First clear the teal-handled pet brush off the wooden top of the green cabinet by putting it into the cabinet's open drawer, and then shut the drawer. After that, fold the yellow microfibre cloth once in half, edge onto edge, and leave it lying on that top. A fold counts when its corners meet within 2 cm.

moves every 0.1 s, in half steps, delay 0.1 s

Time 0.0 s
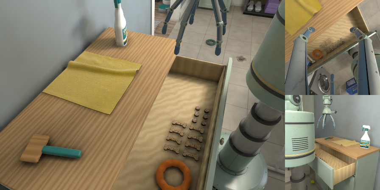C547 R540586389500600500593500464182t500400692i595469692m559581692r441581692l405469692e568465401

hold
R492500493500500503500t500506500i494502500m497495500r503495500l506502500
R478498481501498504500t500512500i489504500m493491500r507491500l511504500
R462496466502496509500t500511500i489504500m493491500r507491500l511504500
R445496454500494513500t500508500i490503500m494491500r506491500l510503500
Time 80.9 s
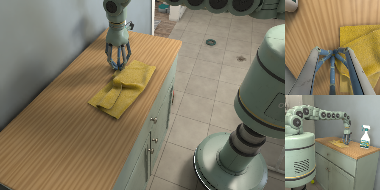C547 R469642422491600503499503400011t500493693i507498692m509512691r493510693l491497693e525555405

Rt500518492i480507489m488484491r514481489l525508488
R502512499499500498500r514481489
Rl524508488
Rm490486493
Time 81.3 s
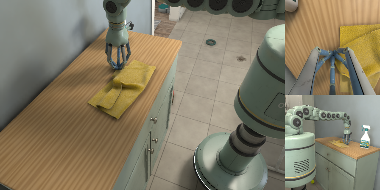C547 R469642422491600502499502400006t500494692i505498690m507509689r494508691l493498692e525556405

hold
hold
R506498495500500500500
R511484491500502500500
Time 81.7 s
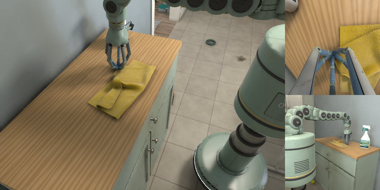C547 R469642422491600502499502400006t500494692i505498690m507509689r494508691l493498692e525556405

R513474490500504500500
R514466495499504498500
R518460494498506494500
R524452492498508491500
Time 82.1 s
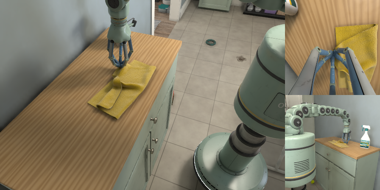C547 R472636421491600502497502400005t500494692i505498690m506509689r495507691l496499692e526545403

R530454490497510490500i482506491
R535454490496510488500
R538452491497510492500
R541452491499510496500
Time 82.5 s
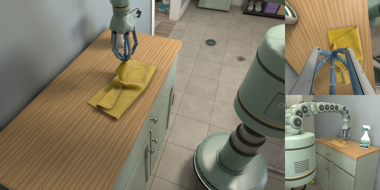C547 R479626419497600501490500401005t500494692i505498690m506509689r495507691l496499692e528536402

R545450490499510496500
R547454489499510496500
R547456489499512496500
R552462485499512496500
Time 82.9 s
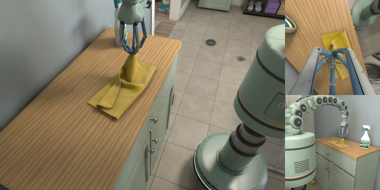C547 R489616416498600501482500402005t500494692i505498690m506509689r495507691l496499692e536520402

R557470482498512497500
R557474479499512498500
R557484479499512498500
R556494477499510496500
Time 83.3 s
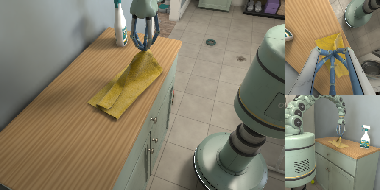C547 R501610412499600501473500404005t500494692i505498690m506509689r495507691l496499692e545507402

R555502476498508497500
R553510474499508498500
R547514476499508498500
R547518476498506497500
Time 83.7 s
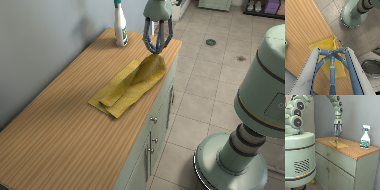C547 R513611407499600501467500406005t500494692i505498690m506508689r495507691l496499692e554501400

R537516479499504498500
R532512483499504498500
R517508489
R506504498
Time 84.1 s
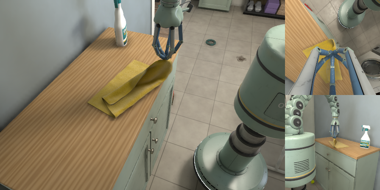C547 R521615403500600500464500407005t500494692i505498690m506508689r495507691l496499692e558499399

hold
hold
hold
hold
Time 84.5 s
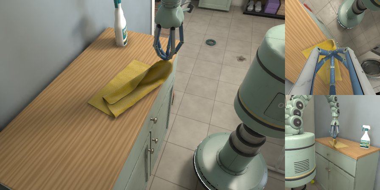C547 R521615403500600500464500407005t500494692i505498690m506508689r495507691l496499692e558499399

R483500508
R465502520500502500500
R452504527
R448504530501502502500
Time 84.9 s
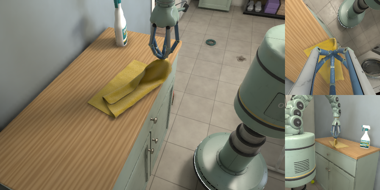C547 R516615406501600500463500407005t500494692i505498690m506508689r495507691l496499692e555501400

R449512532501502502500
R450516536501502502500
R457522536501502502500
R461528535501502502500
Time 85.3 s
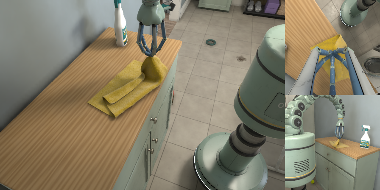C547 R505618413501600499462500408005t500493692i505498690m506508689r495507691l496499692e547508403

R464532535501504502500
R468534534
R473528531
R477522525
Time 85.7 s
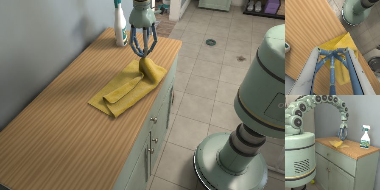C547 R498624420501600499460500408005t500493692i505498690m506508689r495507691l496499691e540518406

R488514514
hold
R500498500501502502500
R500498500
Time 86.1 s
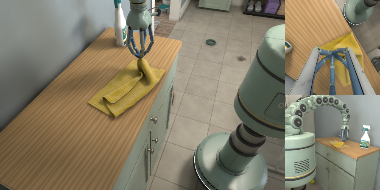C547 R495626423500600499460500408005t500493692i505498690m506508689r495507691l496499691e538523407

hold
hold
hold
hold
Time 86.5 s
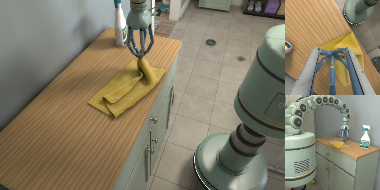C547 R495626423500600500460500409005t500493692i505498690m506508689r495507691l496499691e538523407

hold
R493510508
R487520515
R483528521e485530514
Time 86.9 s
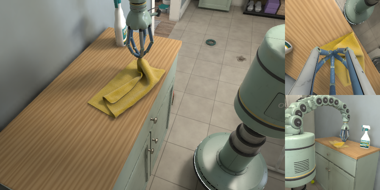C547 R494628424500600500460500409005t500493692i505498690m506508689r495507691l496499691e537524407

R485530519
R487530520
R487524515
R491524515501500502500
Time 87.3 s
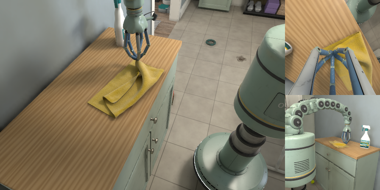C547 R491633428501600500460500409005t500493692i505498690m506508689r495507691l496499691e534531410

R491526512
R490522510
R493518510
R498512507
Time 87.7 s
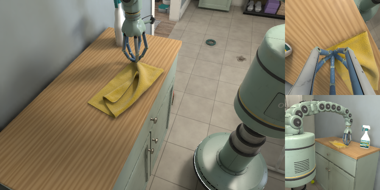C547 R489638430500600500460500408005t500493692i505498690m506508689r495507691l496499691e532537411

hold
R502502499
hold
hold
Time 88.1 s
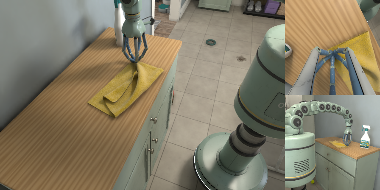C547 R489639431500600500460500408005t500493692i505498690m506508689r495507691l496499691e532539411

hold
R500494500t500514493i485505493m492489495r511485492l518506491
R500488500t500502496i498501497m498498498r503496496l503501496
R500482500t500488498i513496500m505507501r494508499l487496499
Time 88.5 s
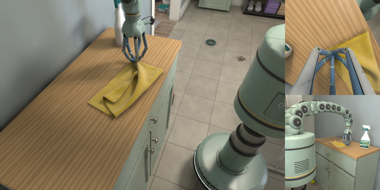C547 R489639431500600500460500409005t500493692i505498690m506509689r495507691l496499692e532538411

R498476501t500484500i517494501m508511502r492512500l482494500
R500464500t500486501i516495502m508511503r491512502
R500452500i508497501m504506502r495506501
R499444498
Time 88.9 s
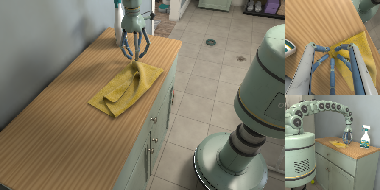C547 R489632431500600500460500409034t500477691i522493691m514519691r486519691l479493691e533535411

R496446495
R491454479500498500500
R485464461500498503500
R474482440500496503500
